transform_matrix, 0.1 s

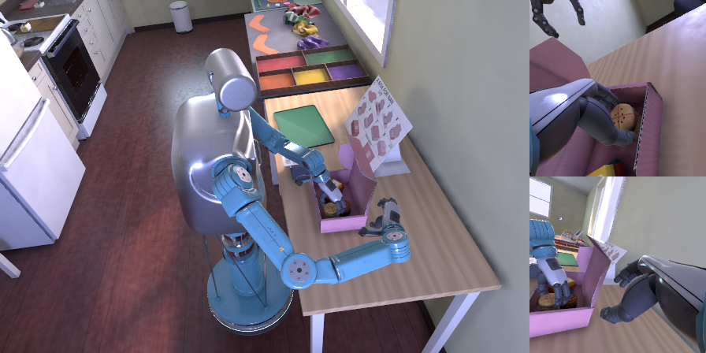R 507 -254 218, -12 60 -79, 61 67 42, 57, tips 15 11 124, 21 82 126, 4 83 125. L 400 -80 68, 0 1 -100, -67 74 1, 51, tips 15 -11 124, 21 -77 126, 4 -76 125. Base. Camera 133 -968 1166, 2 72 -70, 99 -11 -9
right matrix: -0.783 0.610 -0.122 0.507 0.429 0.671 0.605 -0.254 0.451 0.421 -0.787 0.218; gripper: 0.057; thumb: 0.015 0.011 0.124; index: 0.021 0.082 0.126; middle: 0.004 0.083 0.125
left matrix: -0.740 -0.673 -0.005 0.400 -0.673 0.740 0.007 -0.080 -0.001 0.009 -1.000 0.068; gripper: 0.051; thumb: 0.015 -0.011 0.124; index: 0.021 -0.077 0.126; middle: 0.004 -0.076 0.125
base: 0.000 0.000 0.000

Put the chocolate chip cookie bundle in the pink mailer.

right matrix: -0.783 0.610 -0.122 0.507 0.429 0.671 0.605 -0.254 0.451 0.422 -0.787 0.218; index: 0.021 0.083 0.126
left matrix: -0.740 -0.673 -0.002 0.399 -0.673 0.740 0.001 -0.079 0.000 0.002 -1.000 0.044; gripper: 0.036; thumb: 0.016 -0.026 0.123; index: 0.020 -0.067 0.124; middle: 0.004 -0.070 0.124
